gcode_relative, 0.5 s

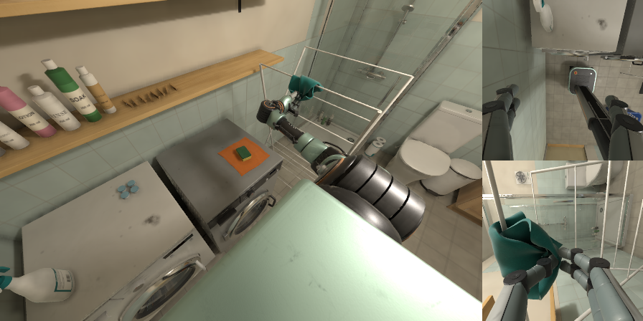R 454 -743 357, -1 -98 -18, 0 18 -98, 0, tips 0 -13 145, 12 2 145, -12 1 146. L 314 326 506, 0 0 -100, 0 -100 0, 126, tips 0 75 145, 12 -74 147, -12 -74 147. Camera 109 -52 783, 46 -43 -78, -68 -74 0

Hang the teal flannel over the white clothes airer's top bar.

T1 G91 G1 X0.4 Y-0.6 Z-1.3
